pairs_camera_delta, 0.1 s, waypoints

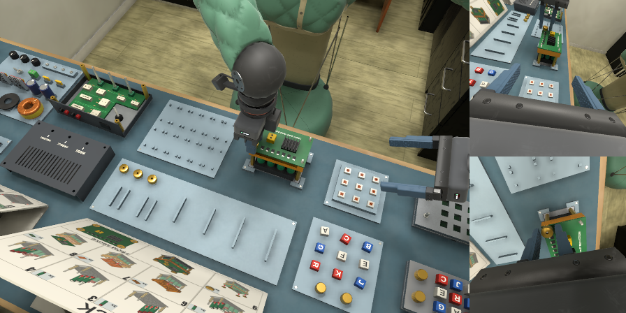R 42 -31 721, 2 52 86, 40 -79 47, 27. L 301 13 642, -84 -8 53, 38 -80 48, 96. Base. Camera 698, -1 -52 -86

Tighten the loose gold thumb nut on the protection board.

R: position x=-2 y=+0 z=+0 rotation rx=-0.4 ry=-19.2 rz=-31.8 | L: position x=-1 y=+1 z=+0 rotation rx=-0.1 ry=+0.5 rz=-0.3 | base forward=+0 left=+0 turn_left=+0.1
